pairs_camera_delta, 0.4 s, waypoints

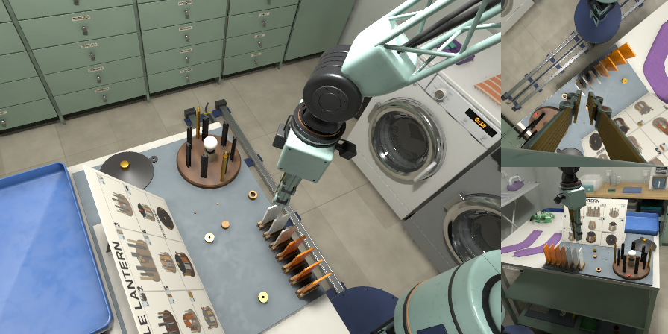R 74 63 763, -16 55 82, -31 76 -57, 18. Camera 1686, 15 -56 -82

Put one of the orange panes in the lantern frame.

position x=+37 y=+48 z=-14 rotation rx=+4.3 ry=-16.4 rz=-25.5
